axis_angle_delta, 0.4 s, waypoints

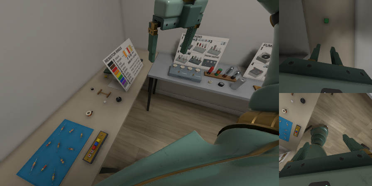R 341 -230 462, 0 0 -100, 0 -100 0, 110. L 182 686 89, -4 11 -99, 94 33 0, 34. Base. Camera 124 -32 605, 58 -26 -77, -41 -91 0

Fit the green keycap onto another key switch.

right position: 0.0 0.0 0.0
left position: -4.5 7.3 -2.2; rotation: 0.01 0.01 1.00 22.6
base: 0.0 0.0 0.0
